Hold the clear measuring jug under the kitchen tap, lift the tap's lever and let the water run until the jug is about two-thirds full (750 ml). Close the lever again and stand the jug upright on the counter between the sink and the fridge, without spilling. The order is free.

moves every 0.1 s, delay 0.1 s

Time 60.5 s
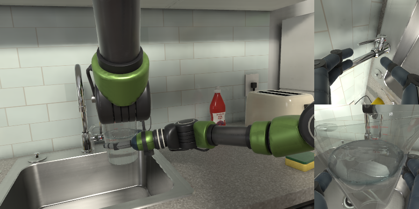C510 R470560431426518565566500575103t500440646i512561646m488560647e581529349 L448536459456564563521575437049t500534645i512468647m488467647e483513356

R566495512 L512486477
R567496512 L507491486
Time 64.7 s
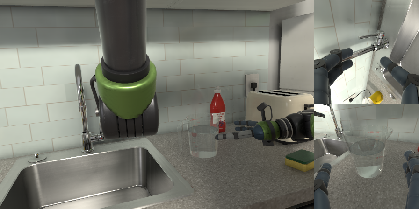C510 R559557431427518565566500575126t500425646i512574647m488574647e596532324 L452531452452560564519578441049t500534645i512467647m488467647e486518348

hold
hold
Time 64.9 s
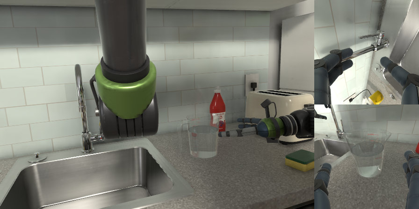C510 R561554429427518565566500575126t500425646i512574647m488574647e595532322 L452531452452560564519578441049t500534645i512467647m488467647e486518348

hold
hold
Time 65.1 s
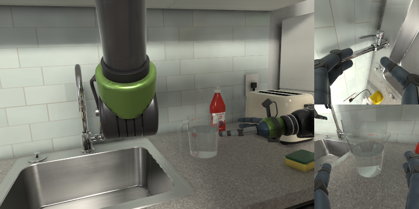C510 R561554429426518565566500575126t500425646i512574647m488574647e595532322 L452531453452560564519578441049t500534645i512467647m488467647e486518348

hold
hold
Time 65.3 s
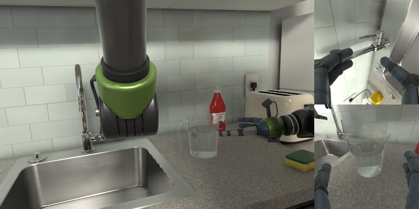C510 R561554429426518565566500575126t500425646i512574647m488574647e595532322 L452531452452560564519578441049t500534645i512467647m488467647e486518348

hold
hold
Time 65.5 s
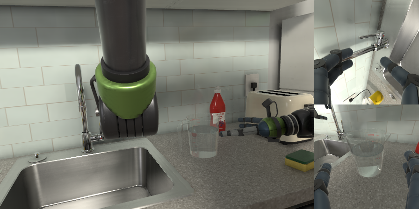C510 R561554429426518565566500575126t500425646i512574647m488574647e595532322 L452531452452560564519578441049t500534645i512467647m488467647e486518348

hold
hold
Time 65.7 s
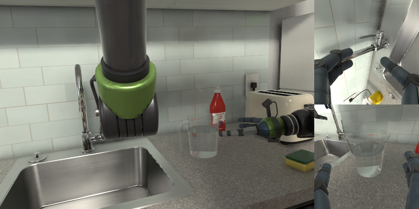C510 R561554429426518565566500575126t500425646i512574647m488574647e595532322 L452531452452560564519578441049t500534645i512467647m488467647e486518348

hold
hold
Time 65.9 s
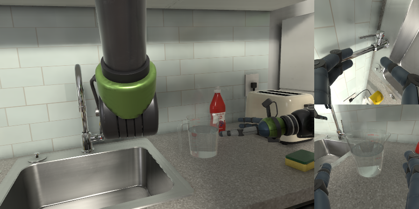C510 R561554429426518565566500575126t500425646i512574647m488574647e595532322 L452531452452560564519578441049t500534645i512467647m488467647e486518348

hold
hold
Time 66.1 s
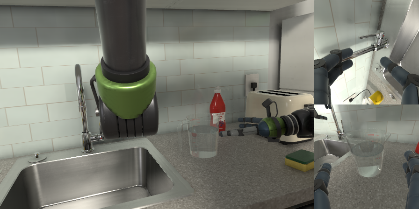C510 R561554429426518565566500575126t500425646i512574647m488574647e595532322 L452531452452560564519578441049t500534645i512467647m488467647e486518348

hold
hold
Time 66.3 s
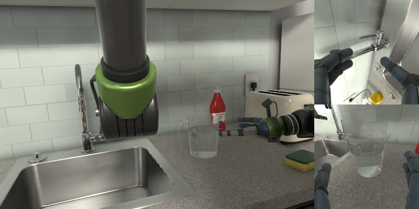C510 R561554429426518565566500575126t500425646i512574647m488574647e595532322 L452531452452560564519578441049t500534645i512467647m488467647e486518348

done
